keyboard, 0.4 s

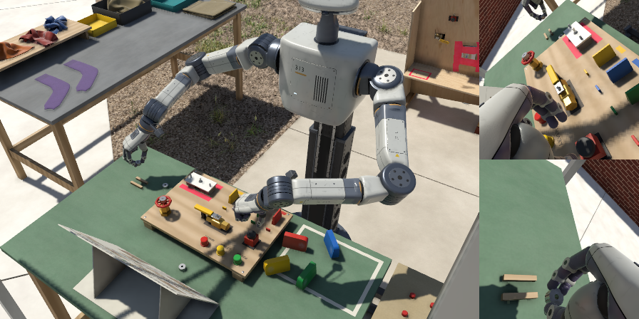R -422 1089 1266, 0 100 1, -91 0 -42, 14, tips 15 32 124, 24 60 125, 6 62 125, -10 42 56, -22 41 51. L 7 1021 897, -1 100 1, 82 1 -57, 41, tips 15 -19 124, 24 -75 126, 7 -74 125, -10 -40 66, -22 -39 60. Base. Camera 2013, -2 65 76, 100 3 0

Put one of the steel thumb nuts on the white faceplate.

R> d38 r7 s13 q29 x14
